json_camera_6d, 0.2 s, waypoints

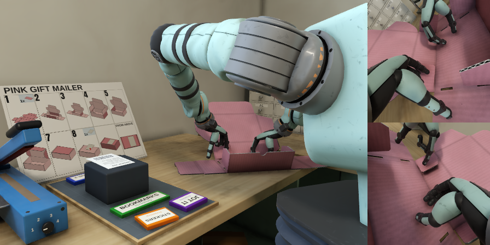R 262 123 1050, -16 98 8, -69 -17 71, 27, tips 13 20 104, 17 59 105, 4 58 105. L 120 102 1051, 2 98 20, -74 15 -66, 56, tips 13 11 103, 13 -78 106, 5 -37 62. Base. Camera 1118, 1 -98 -17
{"right": {"position": [0.262, 0.123, 1.050], "rotation": [-0.708, -0.058, -0.704, -0.687, -0.173, 0.705], "gripper": 0.027, "thumb": [0.013, 0.020, 0.104], "index": [0.017, 0.059, 0.105], "middle": [0.004, 0.058, 0.105]}, "left": {"position": [0.120, 0.102, 1.051], "rotation": [0.673, 0.135, -0.727, -0.739, 0.153, -0.656], "gripper": 0.056, "thumb": [0.013, 0.011, 0.103], "index": [0.013, -0.078, 0.106], "middle": [0.005, -0.037, 0.062]}, "base": [0.000, 0.000, 0.000]}

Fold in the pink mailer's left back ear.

{"right": {"position": [0.262, 0.132, 1.051], "rotation": [-0.707, -0.060, -0.704, -0.687, -0.175, 0.705], "gripper": 0.027, "thumb": [0.013, 0.020, 0.104], "index": [0.017, 0.059, 0.105], "middle": [0.004, 0.059, 0.105]}, "left": {"position": [0.119, 0.103, 1.052], "rotation": [0.673, 0.134, -0.727, -0.739, 0.153, -0.656], "gripper": 0.057, "thumb": [0.013, 0.011, 0.103], "index": [0.013, -0.081, 0.105], "middle": [0.006, -0.037, 0.063]}, "base": [0.000, 0.000, 0.000]}
